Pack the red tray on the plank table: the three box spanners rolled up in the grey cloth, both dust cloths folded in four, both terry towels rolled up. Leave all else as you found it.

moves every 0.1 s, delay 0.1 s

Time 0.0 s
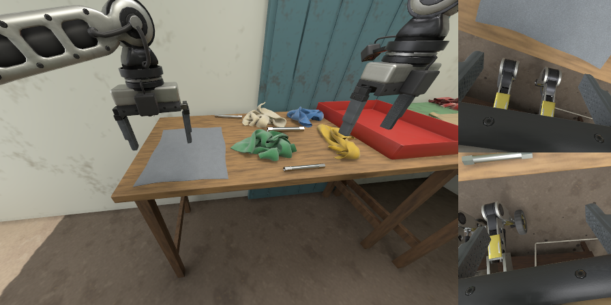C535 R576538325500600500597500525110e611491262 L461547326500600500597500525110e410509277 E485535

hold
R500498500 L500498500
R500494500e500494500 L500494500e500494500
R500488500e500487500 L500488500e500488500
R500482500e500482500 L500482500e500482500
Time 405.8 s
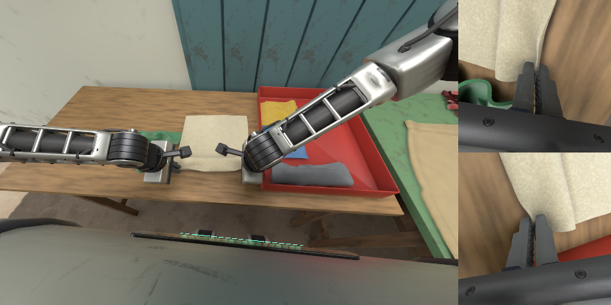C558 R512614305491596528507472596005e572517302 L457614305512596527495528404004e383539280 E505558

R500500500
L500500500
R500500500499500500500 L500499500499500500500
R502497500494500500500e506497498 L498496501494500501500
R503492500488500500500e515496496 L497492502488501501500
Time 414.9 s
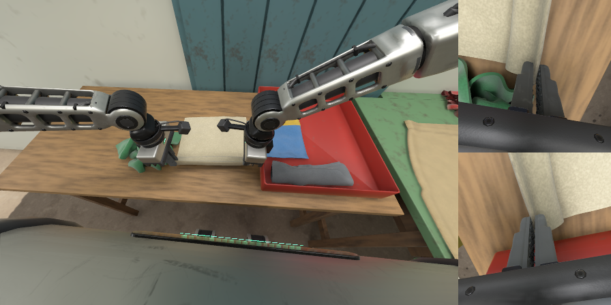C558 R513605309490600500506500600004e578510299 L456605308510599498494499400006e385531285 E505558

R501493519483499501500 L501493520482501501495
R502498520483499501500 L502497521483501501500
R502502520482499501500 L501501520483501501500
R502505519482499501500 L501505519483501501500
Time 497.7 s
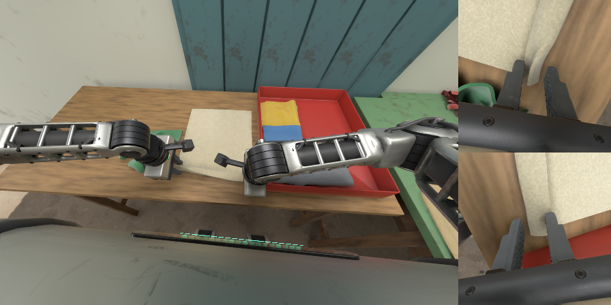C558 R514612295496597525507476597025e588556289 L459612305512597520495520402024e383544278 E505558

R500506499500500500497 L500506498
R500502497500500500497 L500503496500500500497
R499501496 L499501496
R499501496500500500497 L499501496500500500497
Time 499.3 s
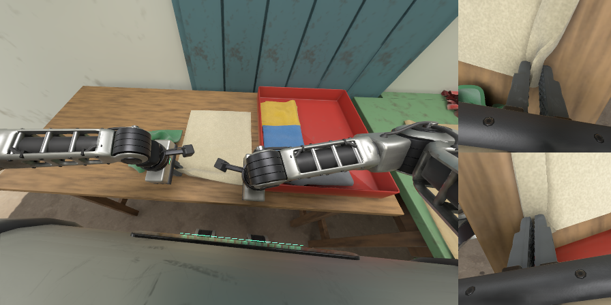C558 R513614294496597525507475597003e587558288 L459614304512597520495521402012e383545277 E505558

hold
hold
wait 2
R501498500497500498500
R501495500495500497520
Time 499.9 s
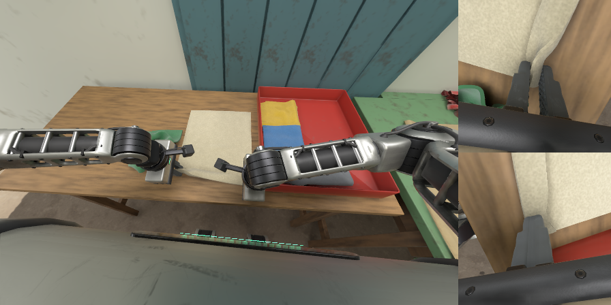C558 R513614293496597525507476597000e587558288 L459614304512597520495521402012e383545277 E505558

R500495501493500498500
R500497501491500500524
R501499502491500501500
R501500503493500501500
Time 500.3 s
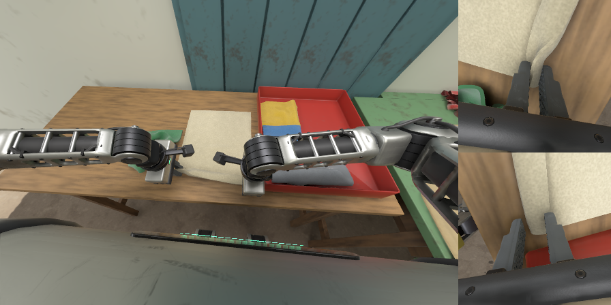C558 R514612294498599514507487599024e587556289 L459614304512597520495521402012e383545277 E505558

R500504502
R499506501
R499505499499500500500
hold
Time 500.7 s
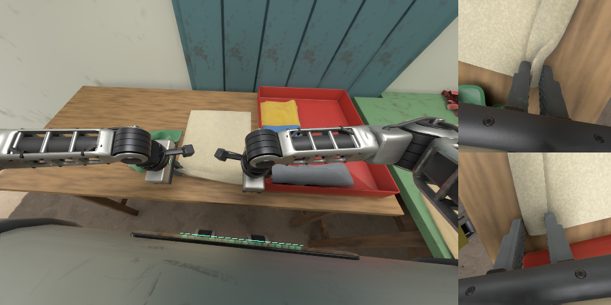C558 R514614294497600509507491599024e587556289 L459614304512597520495521402012e383545277 E505558

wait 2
R500502500
R500503500
R500504500
R500504500
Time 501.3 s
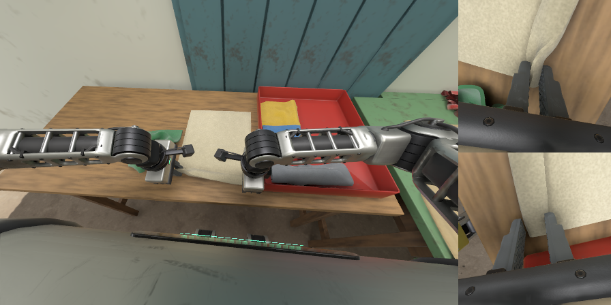C558 R514614294497600508507492599024e587557289 L459614304512597520495521402012e383545277 E505558

R500504500
hold
R500503500
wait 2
R500503500500500500497
R500503499
R500503497499499500497
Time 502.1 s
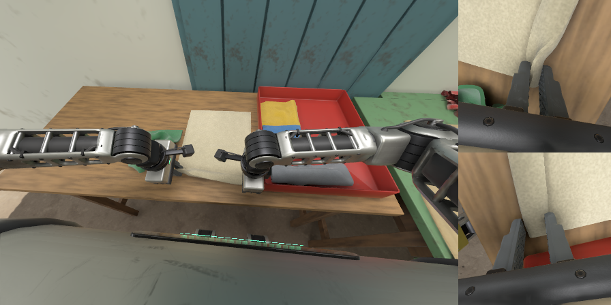C558 R514615295497600509507491599022e587557289 L458614304512597520495521402012e383545277 E505558

R500503496
R500504496499500500497
R501504496
R501504496499500500497
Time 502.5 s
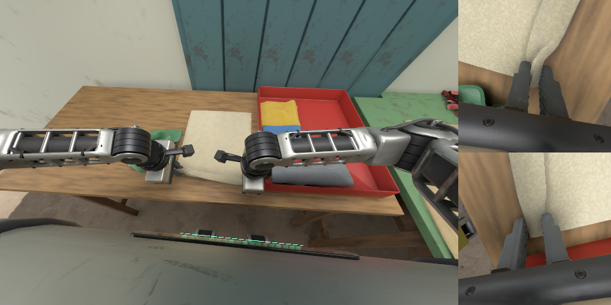C558 R513615294497600509506491599018e587557289 L459614304512597520495521402012e383545277 E505558

hold
R501504498499500500497
hold
hold
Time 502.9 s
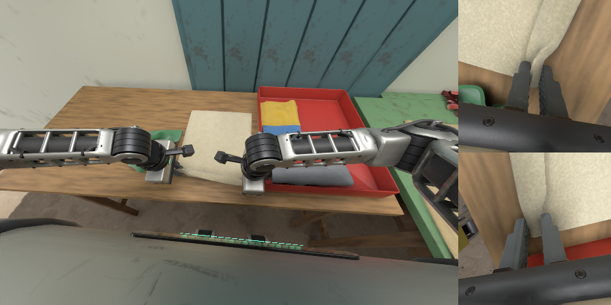C558 R514615293497600509506491599016e587557288 L459614304512597520495521402012e383545277 E505558

R500502498504500499494
R500501498510501498500
R501501499513501498495
R501501500513500499500
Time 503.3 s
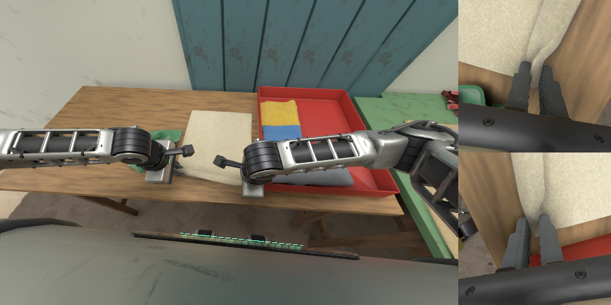C558 R513614293498598519507481598010e587558289 L459614304512597520495521402012e383545277 E505558

R501501500509500499497
hold
R500502500500500500497
hold
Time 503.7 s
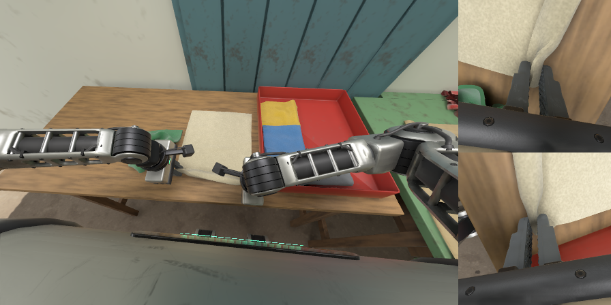C558 R514614293499596529507471596008e585559288 L459614304512597520495521402012e383545277 E505558

R501501500500500500497
hold
hold
R502496502493500501500 L499496501498500501500
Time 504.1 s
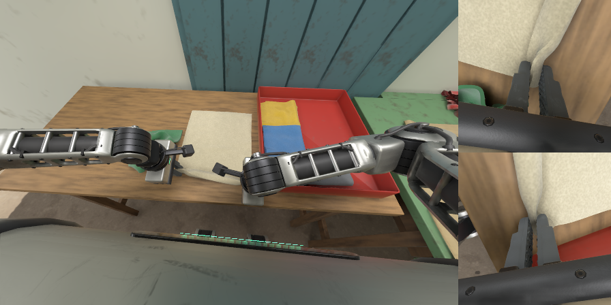C558 R514614293498596529507471596007e586559288 L459614304512597520495521402012e383545277 E505558

R503490504487500502500 L498492501495500501500
R503486508484500502500 L499488504490500501497
R502485511483500501497 L500487505486501501500
R501485515483500501500 L501487507484501501500
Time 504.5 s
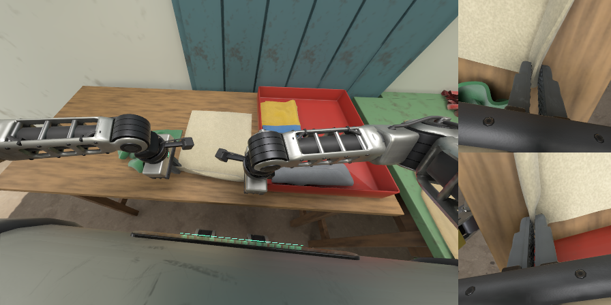C558 R514610295496599511507489599004e588555289 L458610305511599510494510401010e384544279 E505558

R501486517484500501500 L500489507483501501500
R501490518484499501500 L501492508483501501500
R501495517484499501500 L501496508485501501500
R500498511490500501500 L500498505490500501500
